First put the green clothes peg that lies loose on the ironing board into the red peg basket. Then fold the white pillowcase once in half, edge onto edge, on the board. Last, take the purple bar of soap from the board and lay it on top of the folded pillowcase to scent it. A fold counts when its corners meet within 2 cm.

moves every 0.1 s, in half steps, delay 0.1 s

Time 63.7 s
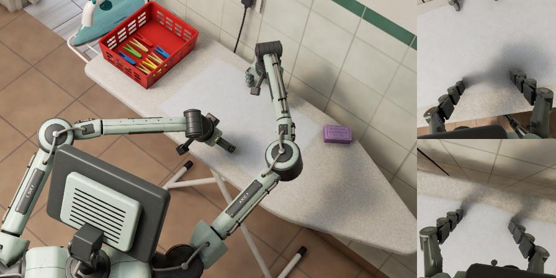C557 R575875536512598513577500436103e573819443 L536875494531586540578501437103e435814451

R501512503
hold
hold
R501512503500500500490 L502512501498500499490
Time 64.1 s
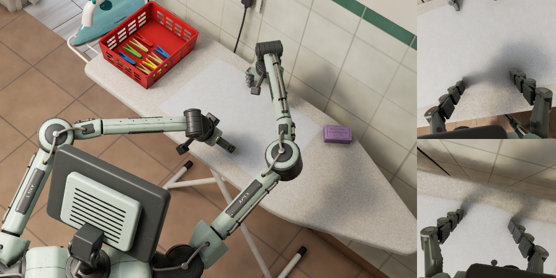C557 R575875536511599513577500436102e573819444 L536875494531586539577501437102e435814451

R501512503500500500490 L502512501498500499490
R501514503500500500490 L502514501497500501490
hold
R502518501499500502500 L502516501
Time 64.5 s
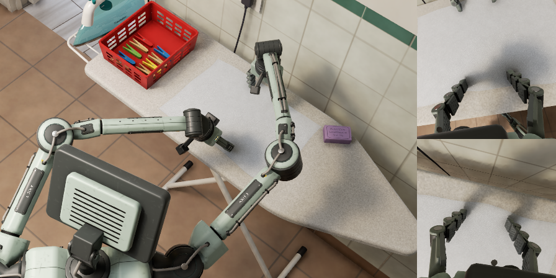C557 R574874536512598514577500436090e573819443 L536874494531586540577501437090e435813451

R502516501 L502514501
R502514501
hold
R502512501 L503512499
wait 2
R502512501500500500490 L503512499498502499490
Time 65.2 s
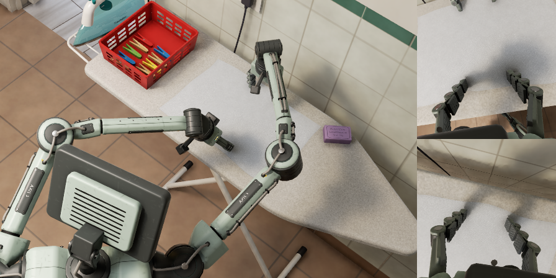C557 R574874536511598513577500436089e573819443 L536874494531586540577501437090e434813451

R502512501500500500490 L503512499498502499490
R502512501499500502490 L501512498497500501490
hold
R502514501500500500490
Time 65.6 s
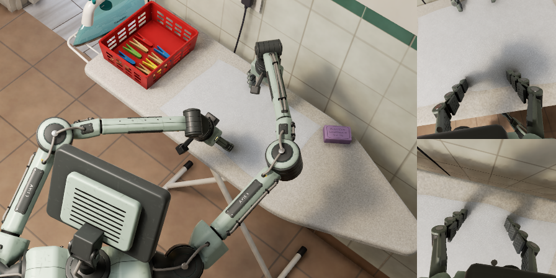C557 R574874536511598513577500436080e573819443 L536874493531586540577501437086e434813451

R501514503 L502514501498500499491
hold
R501512503499500502500
L503514499
